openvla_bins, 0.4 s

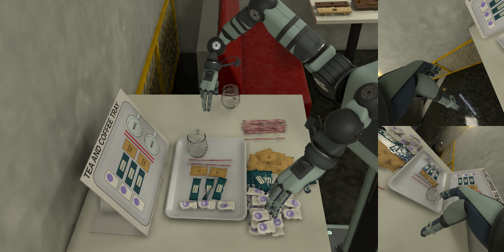R 85 -95 1469, 7 75 66, -40 63 -66, 81, tips 13 -11 103, 20 89 104, 5 89 106, -8 34 55. L 217 157 851, 8 74 66, 91 -33 26, 81, tips 13 10 103, 18 -89 104, 3 -89 105, -11 -90 102. Base. Camera 1065, -7 -74 -66

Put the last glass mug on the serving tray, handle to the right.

141 111 144 132 172 166 255 128 128 128 128 128 128 128 128 128 128 128 128 128 128 128 128 128 128 255 128 128 128 128 128 128 128 128 128 128 128 128 128 128 128
